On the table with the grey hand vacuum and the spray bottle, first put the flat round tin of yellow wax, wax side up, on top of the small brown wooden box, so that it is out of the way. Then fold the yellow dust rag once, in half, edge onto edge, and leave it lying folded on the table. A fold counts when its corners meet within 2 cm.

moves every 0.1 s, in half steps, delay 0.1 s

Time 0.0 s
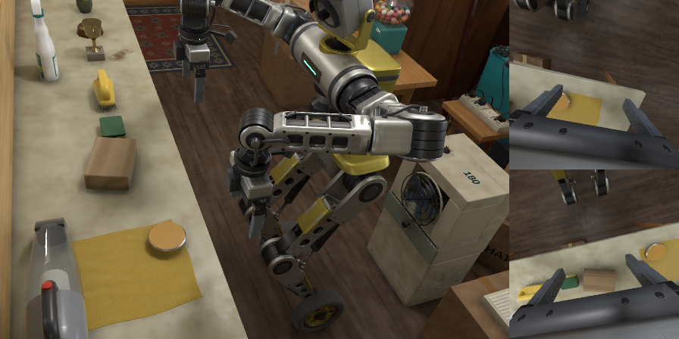C540 R478657506500600500536500407110e481619576 L515675421500600500536500407110e587615422

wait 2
L503500495500498500500
L508500488499496502500
L513498482498494503500
L519498476498492503500e523502499
L522500472498488503500e526502501
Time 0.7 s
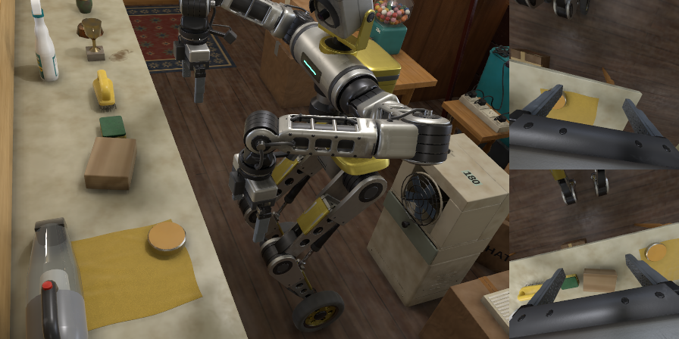C540 R478657506500600500536500407110e481619576 L517675418498600499539500408110e589617421

L526502467498486503500e530510499
L529504464498484503500e537516496
L532506464497484505500e539520496
L534512465497484505500e542526495
L536516466498482506500e542534495
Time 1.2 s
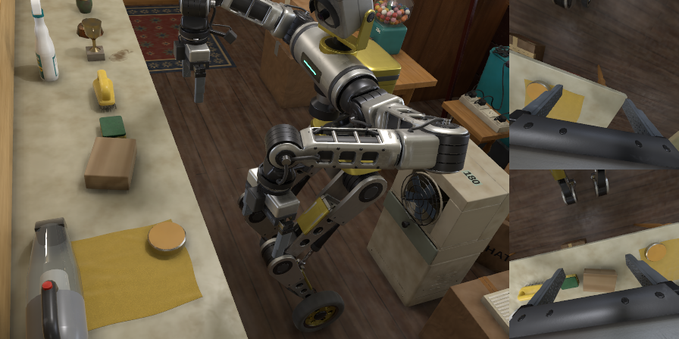C540 R478657506500600500536500407110e481619576 L525676409495600496552499414110e598620421

L533522470501482506500e539536496
L529528476503484507500e532540496
L521534483503486507500e532546496
L514538490503488507500
L505540496505490506500e516554494
